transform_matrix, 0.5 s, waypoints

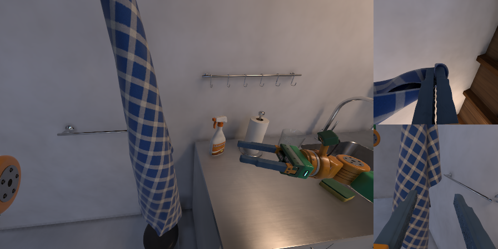R 393 -194 1245, 36 93 3, 93 -36 -1, 54. L 411 86 1641, 81 -32 50, -46 18 87, 2. Head -6 28. Camera 144 -11 1474, 87 -9 -48, -10 -99 0
right matrix: 0.003 0.934 0.356 0.393 -0.029 -0.356 0.934 -0.194 1.000 -0.013 0.026 1.245; gripper: 0.054
left matrix: 0.366 -0.462 0.807 0.411 0.931 0.177 -0.321 0.086 0.006 0.869 0.495 1.641; gripper: 0.002
head: -0.104 0.496

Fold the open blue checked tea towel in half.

left matrix: 0.367 -0.463 0.807 0.410 0.930 0.178 -0.321 0.086 0.005 0.868 0.496 1.641; gripper: 0.003
head: -0.088 0.490
